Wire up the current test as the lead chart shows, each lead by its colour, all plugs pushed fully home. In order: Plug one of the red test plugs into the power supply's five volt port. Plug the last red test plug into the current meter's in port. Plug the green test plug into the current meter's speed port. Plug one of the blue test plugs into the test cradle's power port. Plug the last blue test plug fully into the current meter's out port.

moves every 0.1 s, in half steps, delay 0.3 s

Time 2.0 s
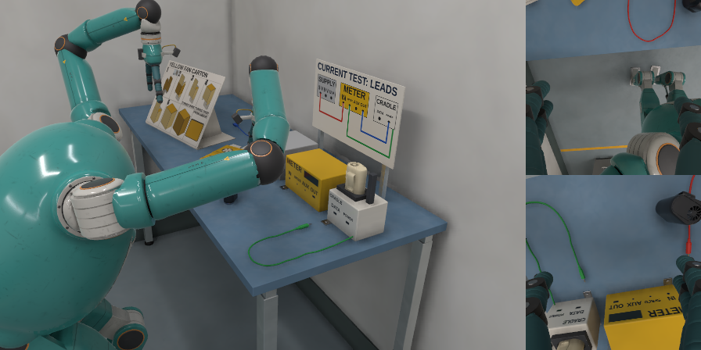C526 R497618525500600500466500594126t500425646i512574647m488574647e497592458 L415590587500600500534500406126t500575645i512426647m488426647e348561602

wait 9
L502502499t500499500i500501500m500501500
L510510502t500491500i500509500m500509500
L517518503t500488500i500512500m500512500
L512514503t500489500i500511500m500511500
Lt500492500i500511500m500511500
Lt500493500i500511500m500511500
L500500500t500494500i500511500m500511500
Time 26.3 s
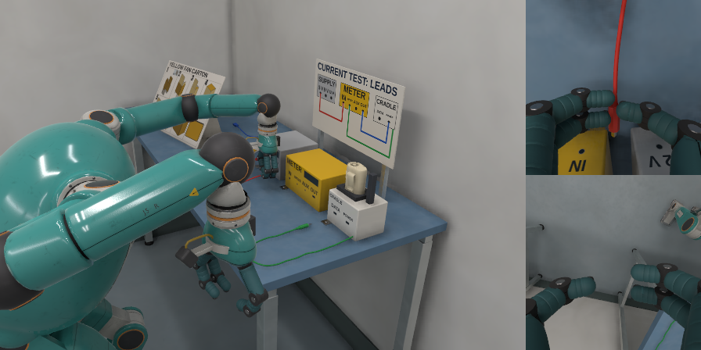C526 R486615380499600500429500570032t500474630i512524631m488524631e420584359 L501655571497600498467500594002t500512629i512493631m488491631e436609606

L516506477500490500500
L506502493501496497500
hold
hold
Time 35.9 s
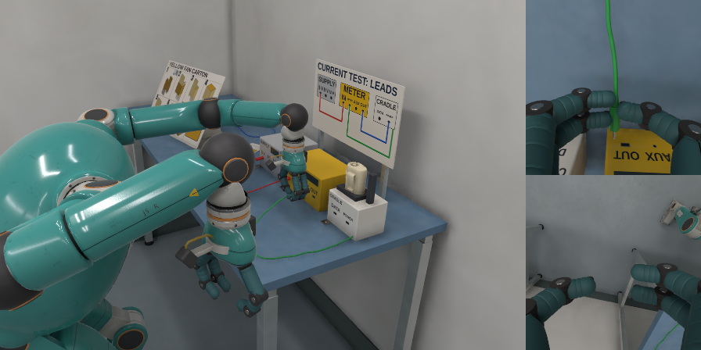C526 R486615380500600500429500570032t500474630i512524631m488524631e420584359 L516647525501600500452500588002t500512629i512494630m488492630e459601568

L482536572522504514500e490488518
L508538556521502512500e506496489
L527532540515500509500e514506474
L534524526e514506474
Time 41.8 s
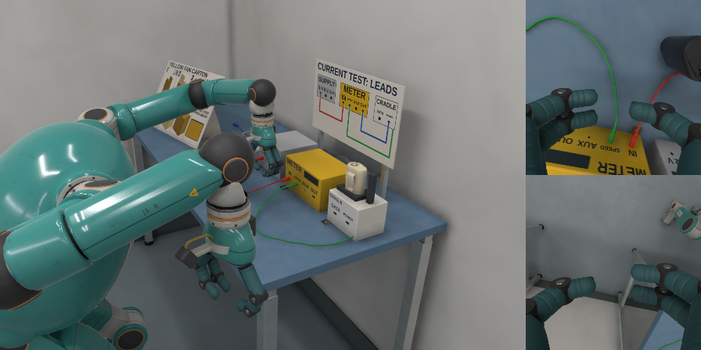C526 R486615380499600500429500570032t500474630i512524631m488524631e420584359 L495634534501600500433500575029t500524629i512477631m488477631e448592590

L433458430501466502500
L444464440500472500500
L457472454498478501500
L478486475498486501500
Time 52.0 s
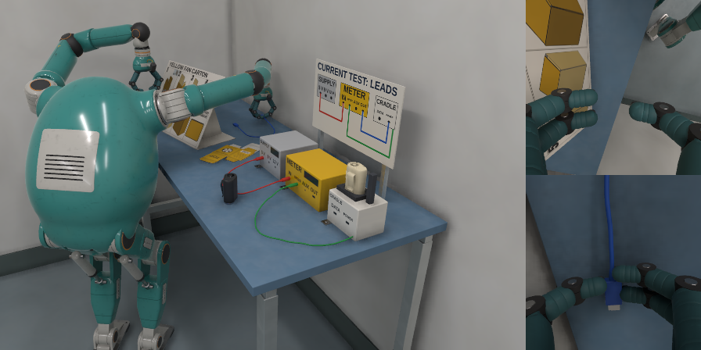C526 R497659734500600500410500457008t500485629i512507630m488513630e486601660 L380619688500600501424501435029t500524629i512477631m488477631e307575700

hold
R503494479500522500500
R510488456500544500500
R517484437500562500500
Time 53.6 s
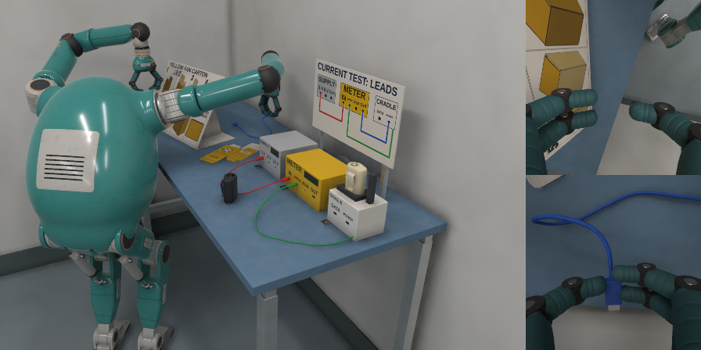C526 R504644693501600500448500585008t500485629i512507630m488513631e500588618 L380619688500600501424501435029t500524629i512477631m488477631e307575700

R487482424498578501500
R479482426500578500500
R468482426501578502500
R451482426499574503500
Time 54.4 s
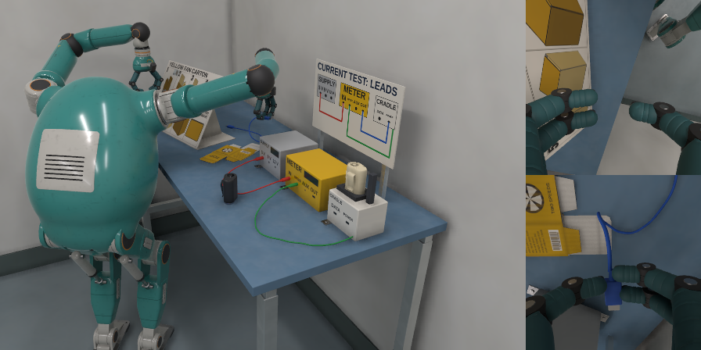C526 R496636660500600501557499582008t500485629i512507630m488513631e493580585 L380619688500600501424501435029t500524629i512477631m488477631e307575700

R435490473498520501500
R463496486498512501500
R487500495499504503500
R500500500e504508500
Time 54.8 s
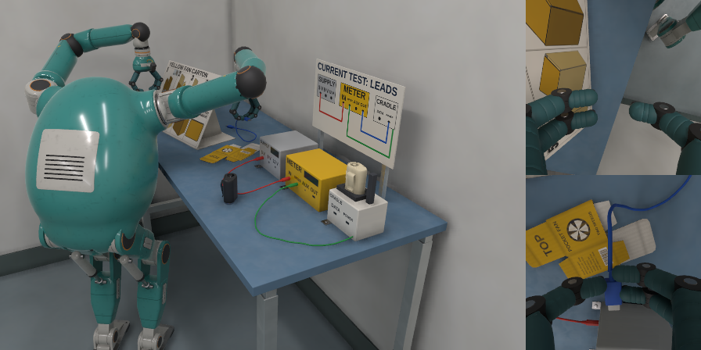C526 R478633648501600501581499559008t500485629i512507630m488513631e487579574 L380619688500600501424501435029t500524629i512477631m488477631e307575700

hold
hold
B499499499
B497496495
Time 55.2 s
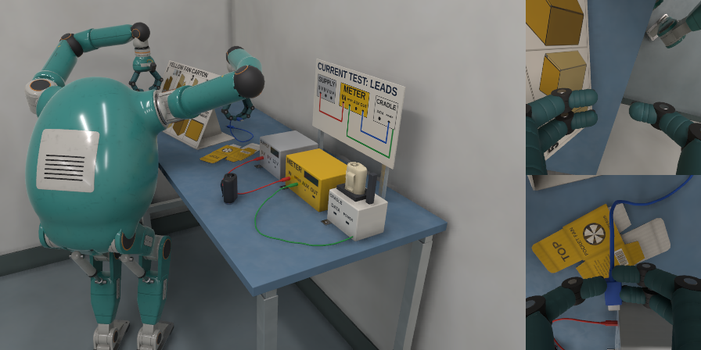C526 R474633646500600500584500555008t500485629i512507630m488513631e487579573 L380619688500600501424501435029t500524629i512477631m488477631e307575700

B492491486
B485485476
B478479467
B473474459
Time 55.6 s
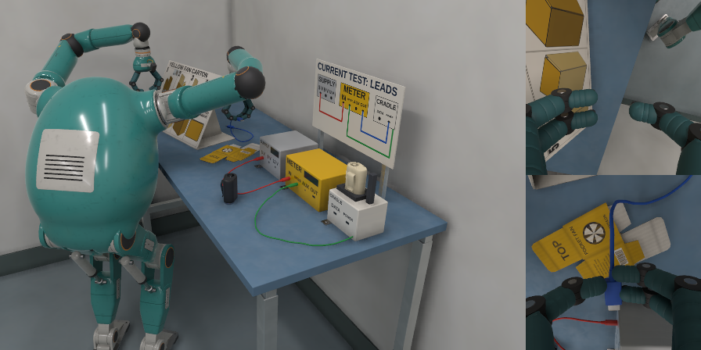C526 R474632645500600500584500555008t500485629i512507630m488513631e488579572 L381619688500600500423501436029t500524629i512477631m488477631e309575699

B470471452
B467469448
B466468446
B465467446
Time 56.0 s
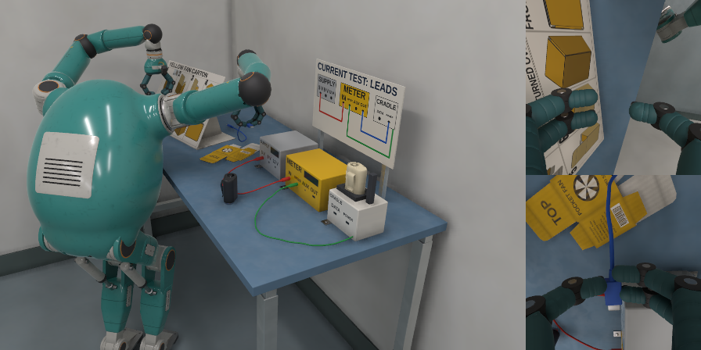C526 R486633625500600500588500547008t500485629i512507630m488513631e492579550 L397619676500600500418501443029t500524629i512477631m488477631e326575694

B466468447
B469470451
B473473456
B477477463
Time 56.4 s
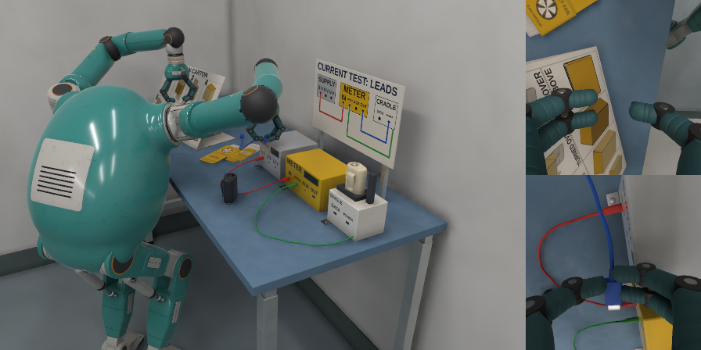C526 R501633588500600500595500532008t500485629i512507630m488513631e495579513 L421619652500600500410500457029t500524629i512477631m488477631e354575682

B482483472
B488489482
B495495491
hold
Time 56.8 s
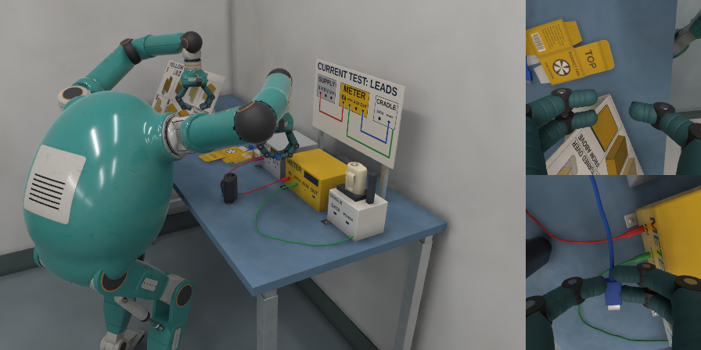C526 R509633555500600500598500519008t500485629i512507630m488513631e493579482 L439619629500600501405500470029t500524629i512477631m488477631e376575668

hold
hold
hold
hold
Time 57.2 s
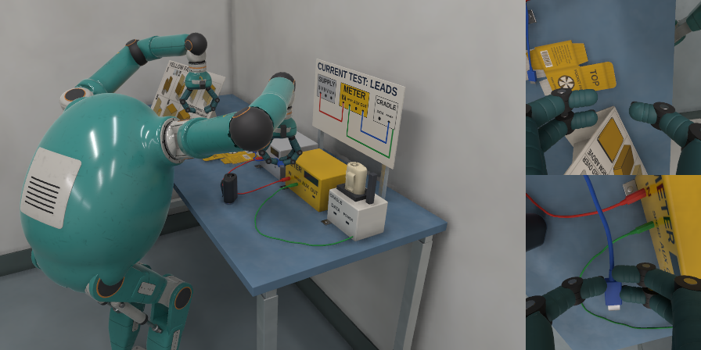C526 R510633546500600500599500515008t500485629i512507630m488513631e491579474 L442619623500600501404501473029t500524629i512477631m488477631e381575664

hold
hold
hold
hold
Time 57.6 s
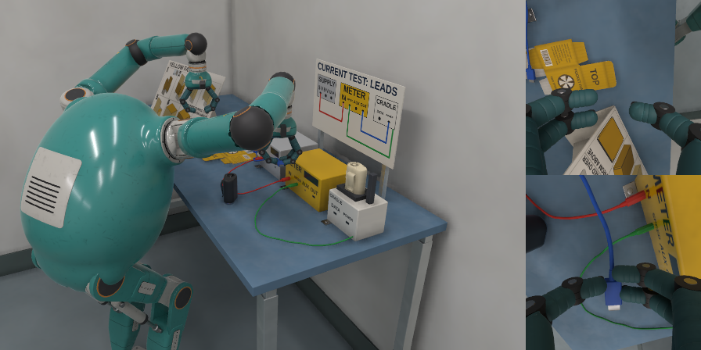C526 R510633547500600500599500515008t500485629i512507630m488513631e491579474 L442619624501600500404501473029t500524629i512477631m488477631e381575664

hold
hold
hold
hold
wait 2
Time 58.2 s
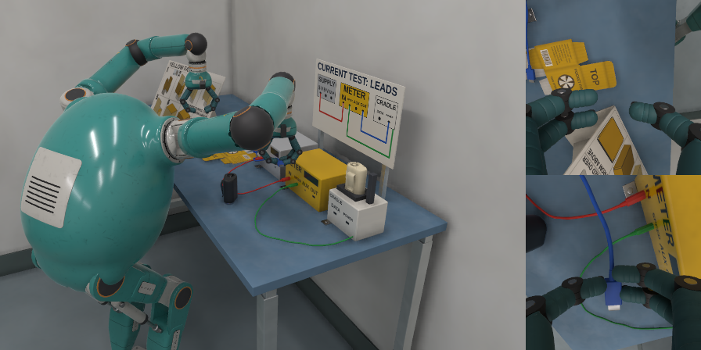C526 R510633546500600500599500515008t500485629i512507630m488513631e492579474 L442619624501600500404501473029t500524629i512477631m488477631e381575664

hold
hold
L526514508
L555532514500502500500
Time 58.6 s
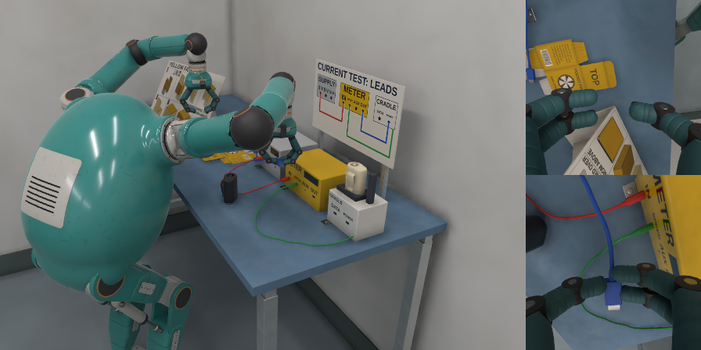C526 R510633546500600500599500515008t500485629i512507630m488513631e492579474 L442619624501600500404501473029t500524629i512477631m488477631e381575664

L575546520
L586550524500504500500
L592554528
L592556528502504499500
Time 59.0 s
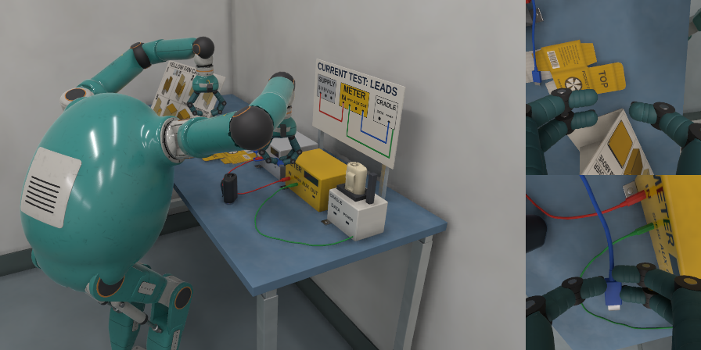C526 R510633546500600500599500515008t500485629i512507630m488513631e492579474 L450623626500600500403500474029t500524629i512477631m488477631e385577663

L590558529501504497500
L588562532501504497500
L582564535e556536454
L577566533502504499500e556536445
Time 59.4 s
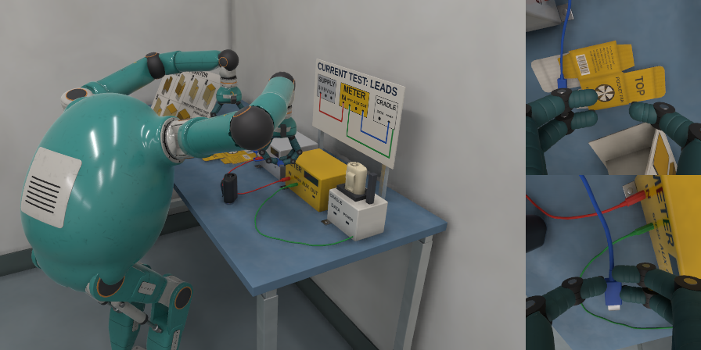C526 R510633547500600500599500515008t500485629i512507630m488513631e492579474 L469635632499600500403499477029t500524629i512477631m488477631e398585658

L564560530e550536446
L549548526501502497500
L529526515
hold
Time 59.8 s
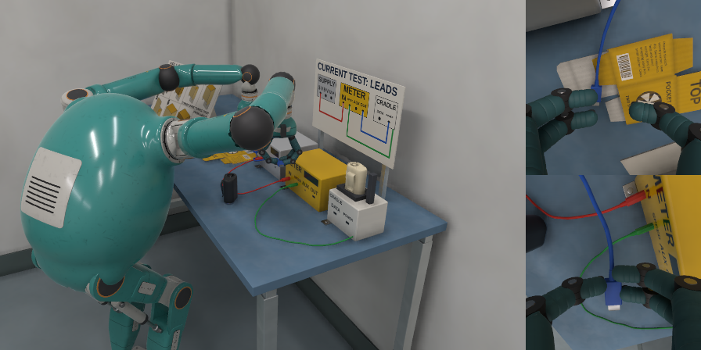C526 R510633547500600500599500515008t500485629i512507630m488513631e492579474 L486649639499600500402499479029t500524629i512477631m488477631e411594647

hold
hold
L499518503500506500500
L499536503500510500500
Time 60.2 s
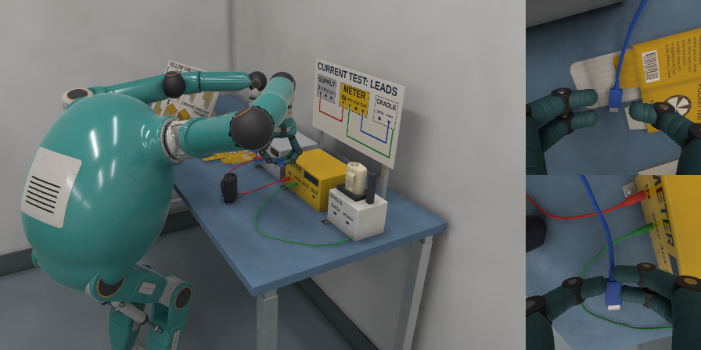C526 R510633547500600500599500515008t500485629i512507630m488513631e492579474 L491654642500600500402500480029t500524629i512477631m488477631e417598641

L498540501
L498536501
L498532501500502500500
L498530501
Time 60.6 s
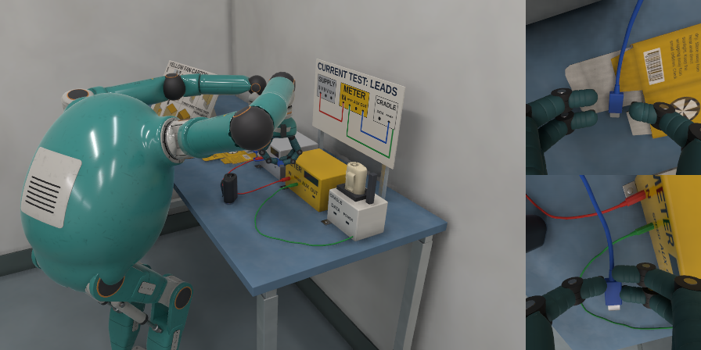C526 R510633547500600500599500515008t500485629i512507630m488513631e492579474 L491659642500600500401500484029t500524629i512477631m488477631e416600641

L500518500
L500506500
L500504500
hold
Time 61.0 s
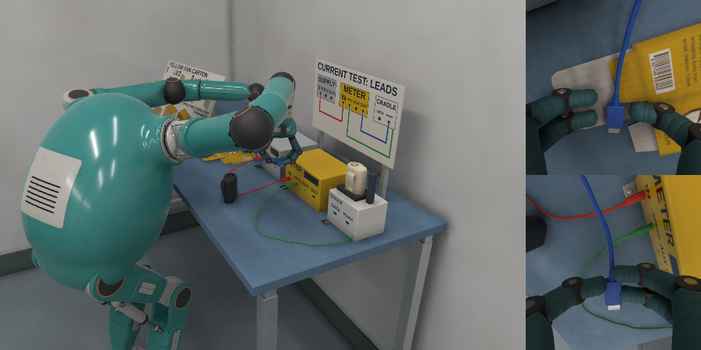C526 R510633546500600500599500515008t500485629i512507630m488513631e492579474 L491665642500600500401500485029t500523629i512477631m488477631e416605642

Lt500497501i500505500m500504500
Lt500496501m500505500
Li500505500m500505500
Lt500497500i500505500m500505500
Lt500497500i500505500m500505500
Lt500497500i500505500m500505500
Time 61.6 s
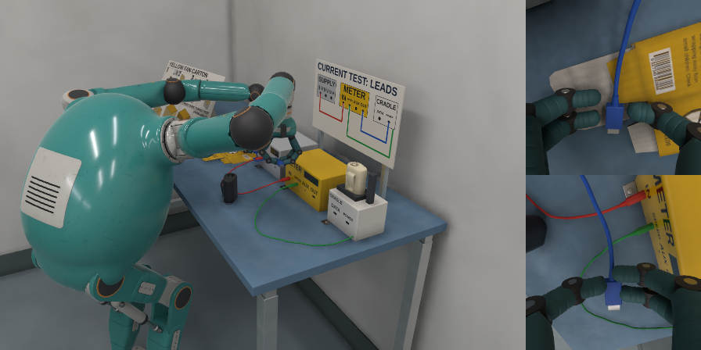C526 R510633546500600500599500515008t500485629i512507630m488513631e492579474 L491665642500600500401500485023t500521629i512481631m488481631e416605642

Lt500496500i500505500m500505500
Lt500496500i500505500m500505500
Lt500501500i500505500m500500499
Li500505500m500499500
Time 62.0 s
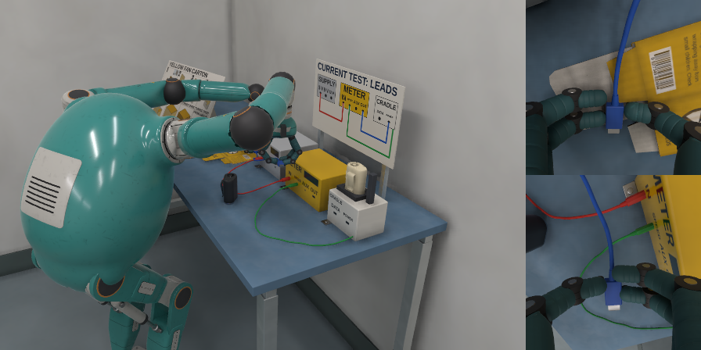C526 R510633547500600500599500515008t500485629i512507630m488513631e492579474 L491665643500600500401500485015t500518629i512487631m488486631e416605642

Li500505500
L501500497t500495499i500502499m500504499
Lt500487494i500507495m500510495
L500496500t500480488i500513490m500516491
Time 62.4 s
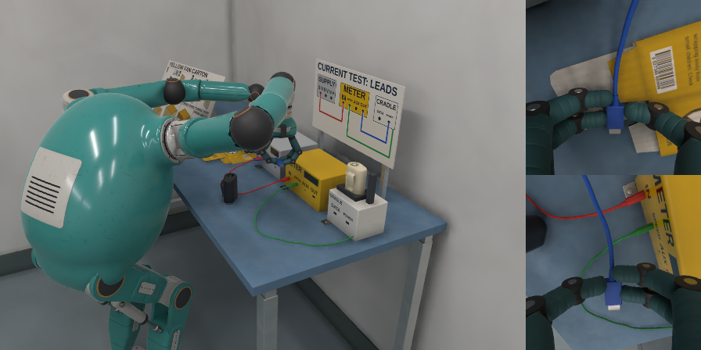C526 R510633546500600500599500515008t500485629i512507630m488513631e492579474 L491665643500600500401500485012t500519629i512492631m488486631e416605642

L500492500t500483490i500513492m500514492
L500488500t500486492i500511493m500513493
L500484500i500511494
L500476500
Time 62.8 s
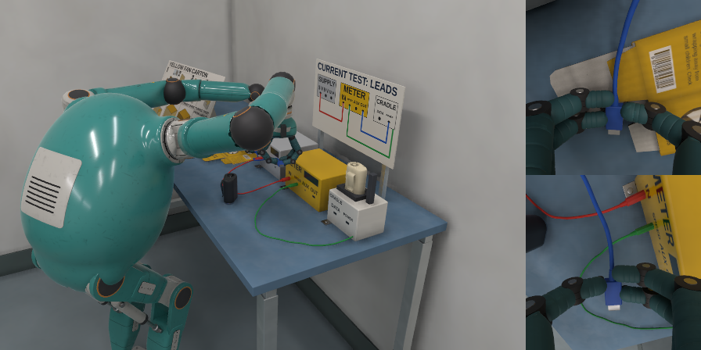C526 R510633546500600500599500515008t500485629i512507630m488513631e492579474 L491665642500600500401500485008t500515628i512493630m488488630e416605642

L500470500
L500464500
L500462500
L500474500
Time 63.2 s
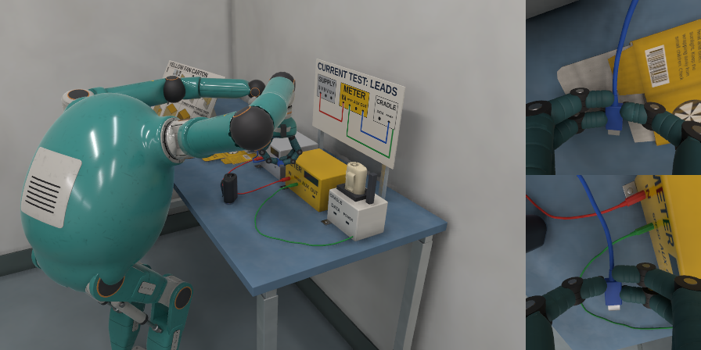C526 R510633547500600500599500515008t500485629i512507630m488513631e492579474 L491661642500600500401500485008t500515628i512492630m488487631e416603642

hold
hold
hold
R499494507500476500500 L495478494500504500500e495482504
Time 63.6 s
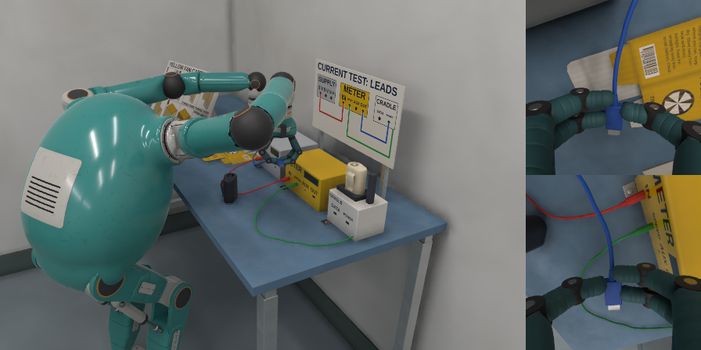C526 R510633546500600500599500515008t500485629i512507630m488513631e492579474 L491654642500600500401500485008t500515628i512492630m488487631e416599642

R498486514500450500500 L490454487500510500500e490464507
R498482519500436500500 L486440484500512500500
R498482521500432500500 L486438480500514500500
R500484520500428500500 L482444475500518500500
R500482520500426500500e532514521 L478442471500522500500
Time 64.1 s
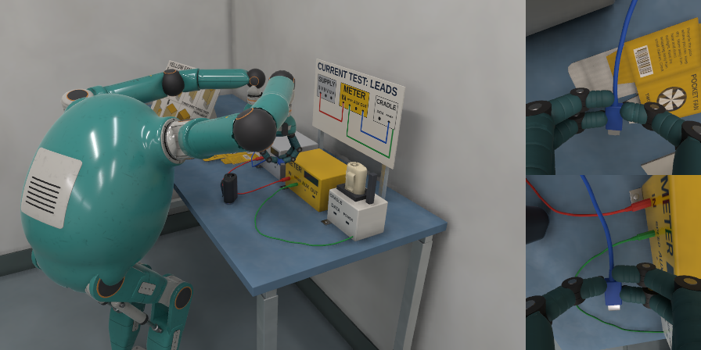C526 R510631548500600500594500533008t500485629i512507630m488513631e494581475 L490650641500600500401500488008t500515628i512493630m488487631e415596642

R498482521500428500500e532514523 L474446468498524501500
R498482521500428500500e529510524 L471450465499528503500
R498482521498428501500e529508524 L468454464501530502500
R498482521498428501500e528504527 L467456462500532500500
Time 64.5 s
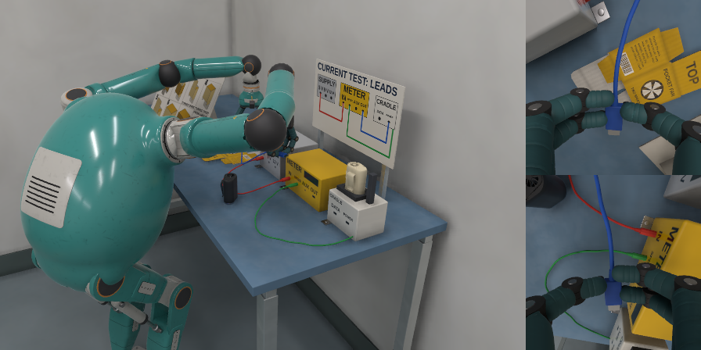C526 R509627552500600500565500576008t500485629i512507630m488513631e500582479 L486637636501600501400501501008t500515628i512493630m488487631e412588644

R498482521500428500500e524504524 L466456460498534501500
R498482519500428500500e521502521 L466458460498534501500
R498482521500426500500e522502525 L470462463500530500500
R498482521500428500500e523504527 L473468470500524500500
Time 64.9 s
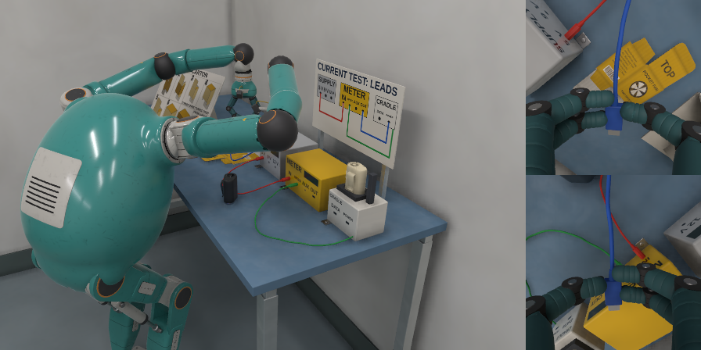C526 R509623557500600500516500599008t500485629i512507630m488513631e506584485 L480626628501600501403501523008t500515628i512493630m488487631e408583646

R498484519500434500500 L484482485501514502500
R499486516500446500500 L496494495
R500492509500468500500 L501500497498500501500
L502500499498500501500
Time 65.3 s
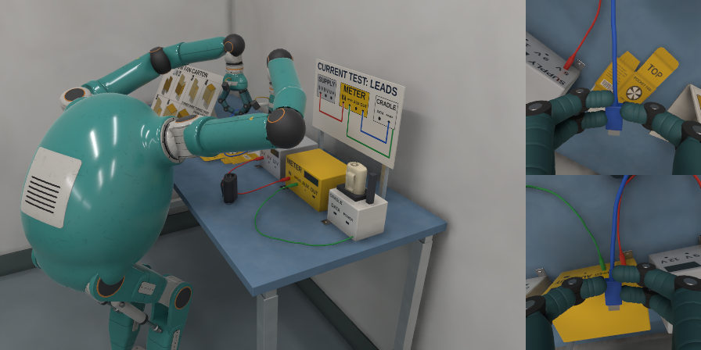C526 R509619561500600500462500593008t500485629i512507630m488513631e511585490 L473618620501600501410501545008t500515628i512493630m488487631e406578648

hold
hold
hold
hold
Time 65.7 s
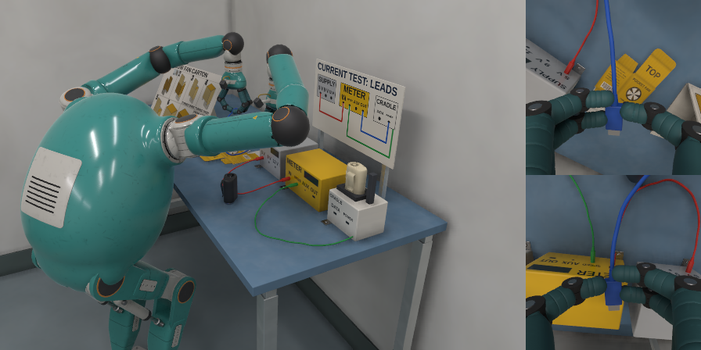C526 R508617563500600500440500580008t500485629i512507630m488513631e513585493 L472617619500600500411500546008t500515628i512493630m488487631e406578647

B500499499
B498495495
B496490489
B494484482
B492478477
B490474473
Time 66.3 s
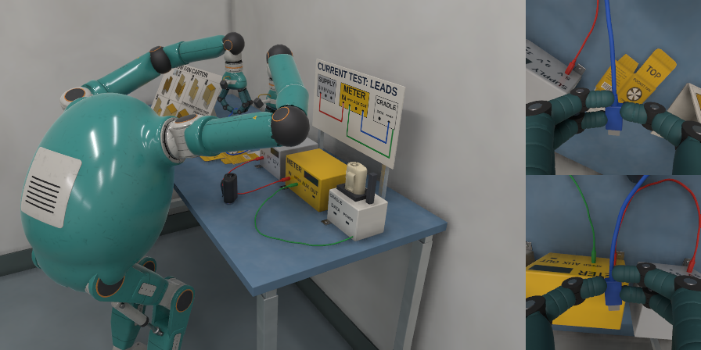C526 R509617562500600500440500580008t500485629i512507630m488513631e513585492 L473617619500600500412500547008t500515628i512493630m488487631e407578646

B488471469
L499500498 B487468465
B487466463
B486464462
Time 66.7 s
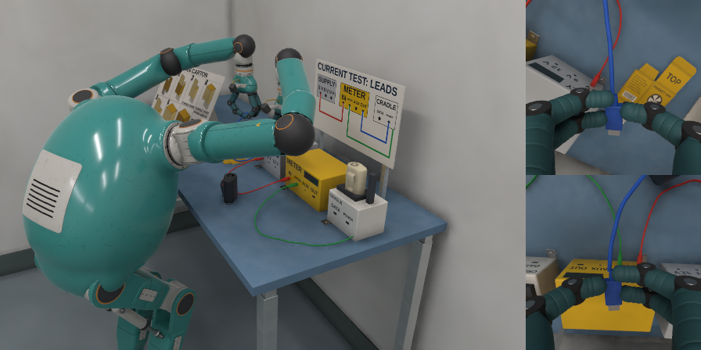C526 R515618546500600500446500584008t500485629i512507630m488513631e515585476 L483617605500600500415500553008t500515628i512493630m488487631e419578637

B486464462
B486465462
B486467463
B487469466
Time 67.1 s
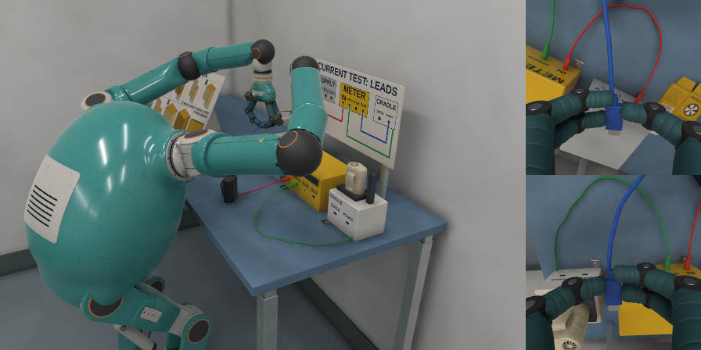C526 R524618519500600500455500589008t500485629i512507630m488513631e515585450 L499618581500600500421500562008t500515628i512493630m488487631e438578620

B489471469
B491475474
B492480479
B494485484
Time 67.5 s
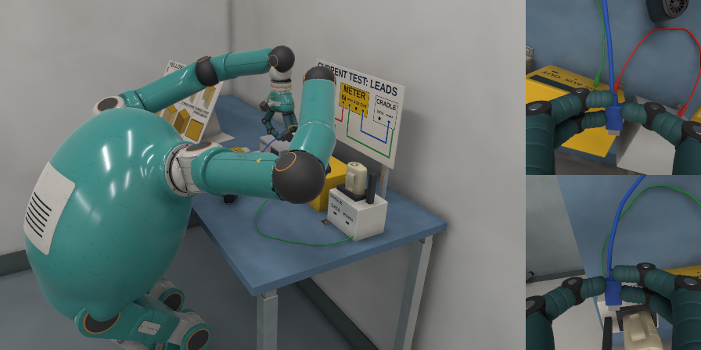C526 R529617491500600500466500594008t500485629i512507630m488513631e513585423 L511618555500600500428500570008t500515628i512493630m488487631e455578601

B496490489
hold
hold
hold
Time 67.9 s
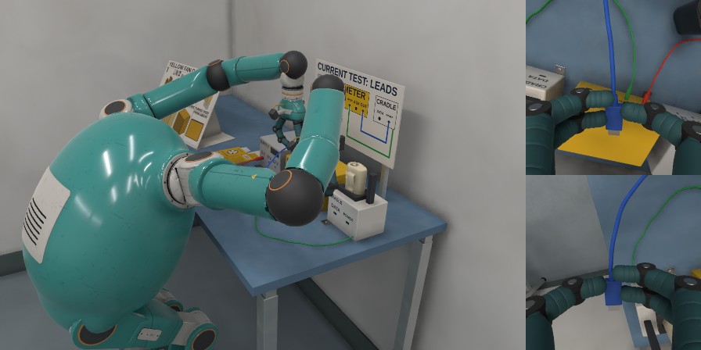C526 R531618473500600500472500596008t500485629i512507630m488513631e510585407 L517617539500600500433500575008t500515628i512493630m488487631e464578588

hold
hold
hold
hold
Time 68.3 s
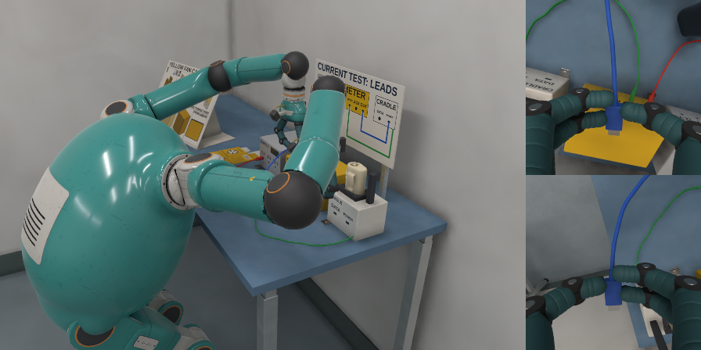C526 R531617472500600500473500596008t500485629i512507630m488513631e510585405 L517618537500600500434500575008t500515628i512493630m488487631e465578587

hold
R505518515500496500500 L500516500500504500500
R510538535500492500500 L499532503500508500500
R513556551500488500500 L500540504500508500500
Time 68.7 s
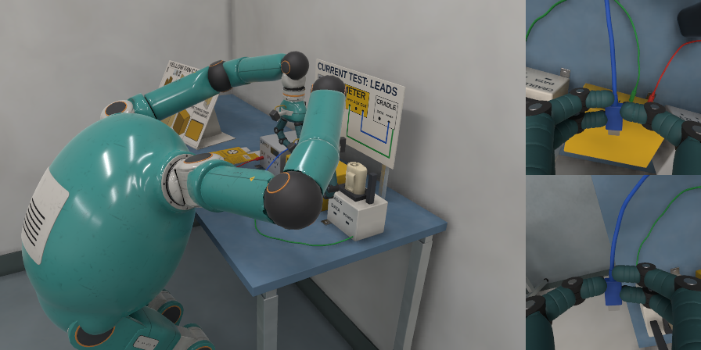C526 R531617472500600500473500596008t500485629i512507630m488513631e510585405 L517618537500600500434500575008t500515628i512493630m488487631e465578587

R515566557501486502500 L502540504500508500500
R514576555501486502500 L499540503500508500500
R512582550503486503500 L499540503500508500500
R510586542504486505500 L500540504500510500500
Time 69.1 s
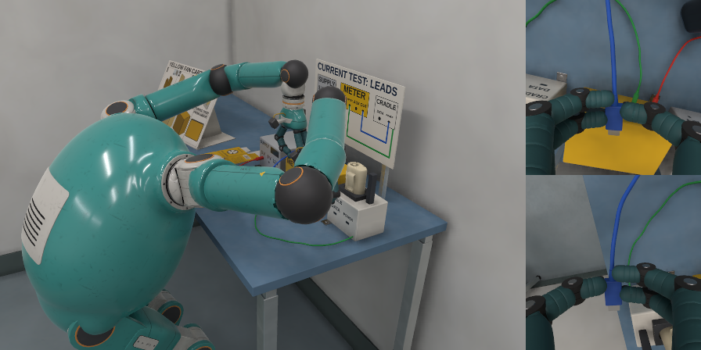C526 R533627480500600500466500594008t500485629i512507630m488513631e514584408 L517624538500600500438500578008t500515628i512493630m488487631e466581589

R511584534503486505500 L500538504500510500500
R520570530502488504500 L499538503500508500500
R528556527502492504500 L499536503500508500500
R532538523 L499522503
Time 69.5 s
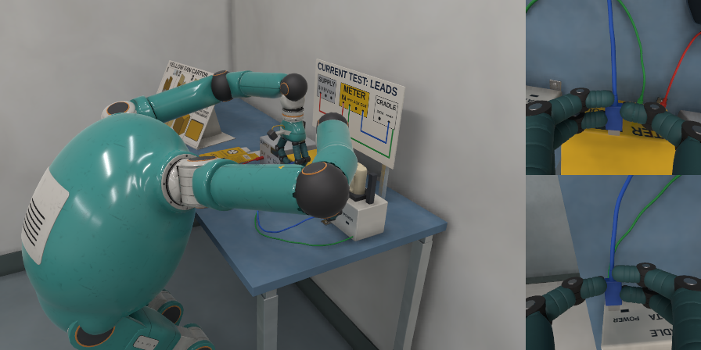C526 R535645490496600501456498590008t500485629i512507630m488513631e522586416 L517633538500600500443500582008t500515628i512493630m488487631e466586591

R533522518 Le497496503
R520510511
hold
hold
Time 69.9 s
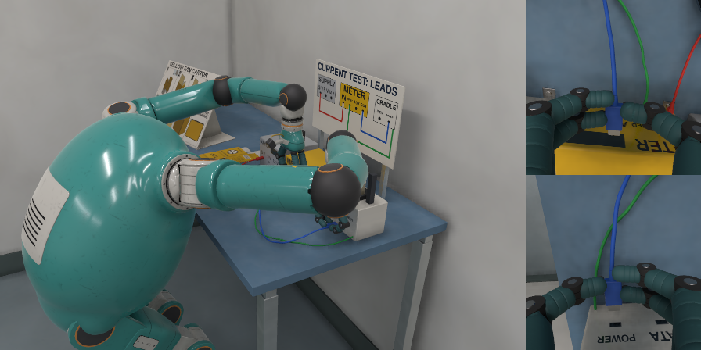C526 R541656496494600501452496588008t500485629i512507630m488513631e529589422 L517639539500600500447500585008t500515628i512493630m488487631e467591593

hold
R505498502
R511498506
R512500508
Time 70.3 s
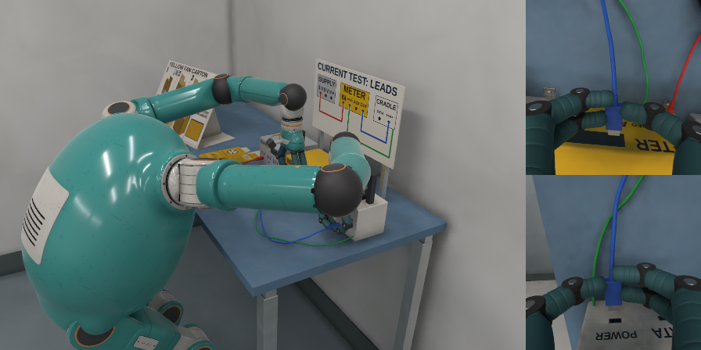C526 R543656496494600501452496588008t500485629i512507630m488513631e530590424 L517639539500600500447500585008t500515628i512493630m488487631e467590593

R510502507502500499500
R509502505
R507502501
R505502502
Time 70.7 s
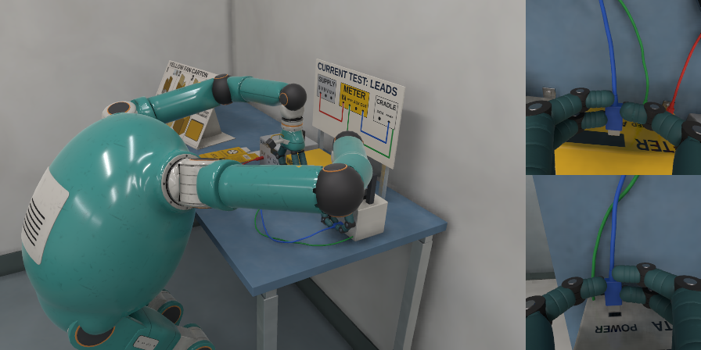C526 R545656498494600501452496588008t500485629i512507630m488513631e531590425 L517639539500600500447500585008t500515628i512493630m488487631e467590593

R503502503
R506502504
R508500503
R511500506
